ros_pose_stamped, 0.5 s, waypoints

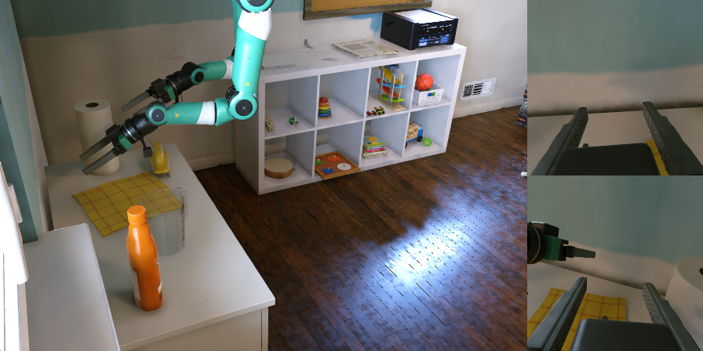R 363 68 709, 79 55 -28, 57 -82 -3, 66. L 477 265 641, 84 19 -50, 26 -96 8, 65. Base. Camera 146 1588 1343, -11 -86 -50, -99 12 0
right_pose: {position: {x: 0.3629, y: 0.0679, z: 0.7092}, orientation: {x: -0.766, y: -0.229, z: -0.570, w: 0.190}}
right_gripper: {position: 0.0660}
left_pose: {position: {x: 0.4774, y: 0.2651, z: 0.6412}, orientation: {x: -0.856, y: -0.135, z: -0.499, w: 0.032}}
left_gripper: {position: 0.0650}
base: {forward: 0.0000, left: 0.0000, turn_left: 0.000}

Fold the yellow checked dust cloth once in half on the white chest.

right_pose: {position: {x: 0.2807, y: 0.1247, z: 0.6132}, orientation: {x: -0.820, y: -0.337, z: -0.422, w: 0.189}}
right_gripper: {position: 0.0630}
left_pose: {position: {x: 0.4763, y: 0.2742, z: 0.5874}, orientation: {x: -0.892, y: -0.180, z: -0.410, w: 0.057}}
left_gripper: {position: 0.0620}
base: {forward: -0.0001, left: -0.0002, turn_left: 0.000}
